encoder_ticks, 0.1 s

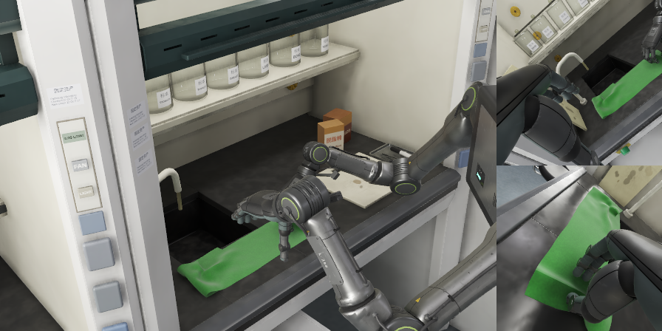R joints 19 28 99 52 -83 -32, 623 -322 17, 2 1 -100, 70 72 2, 30, tips 18 36 146, 25 82 148, 5 85 148, -15 82 145, -33 85 130. L joints 50 32 103 68 -96 -12, 686 204 344, 15 -20 -97, -55 80 -25, 114, tips 18 13 147, 25 -124 148, 5 -125 149, -15 -125 145, -33 -123 122. Torso joints 797. Camera 622 1296 1117, 8 -88 -47, -100 -7 -5
2266,2369,3172,2639,1101,1688,30,18,36,146,25,82,148,5,85,148,-15,82,145,-33,85,130,2617,2411,3225,2820,952,1917,114,18,13,147,25,-124,148,5,-125,149,-15,-125,145,-33,-123,122,797

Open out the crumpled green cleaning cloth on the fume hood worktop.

2260,2375,3175,2645,1107,1686,24,18,39,146,25,78,148,5,82,148,-15,79,145,-33,82,130,2617,2411,3225,2820,952,1916,114,18,13,147,25,-124,148,5,-124,149,-15,-125,145,-33,-123,122,797
